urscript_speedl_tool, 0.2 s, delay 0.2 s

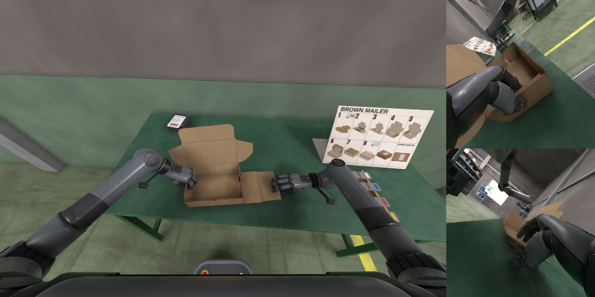R 249 628 299, -67 75 0, -75 -67 -1, 48, tips 17 13 124, 26 78 125, 6 78 124, -15 78 121. L -156 607 309, 10 99 0, -99 10 3, 3, tips 17 -37 123, 24 -57 125, 6 -56 124, -13 -56 120. Base. Head 0 49. Camera 666, 0 75 66, 100 0 0

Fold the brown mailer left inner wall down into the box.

speedl(in_tool([-0.025, 0.046, 0.032, 0.00, 0.03, -0.04]), a=5) # right
rq_move(125) # right
set_thumb([0.000, 0.000, 0.000]) # right
set_index([0.000, 0.000, 0.000]) # right
set_middle([0.000, 0.000, 0.000]) # right
set_ring([0.000, 0.000, 0.000]) # right
speedl(in_tool([0.000, 0.000, 0.000, 0.00, 0.00, 0.00]), a=5) # left
rq_move(255) # left
set_thumb([0.000, 0.000, 0.000]) # left
set_index([0.000, 0.000, 0.000]) # left
set_middle([0.000, 0.000, 0.000]) # left
set_ring([0.000, 0.000, 0.000]) # left
set_base([0.000, 0.000, 0.00])
set_head([0.00, 0.00])
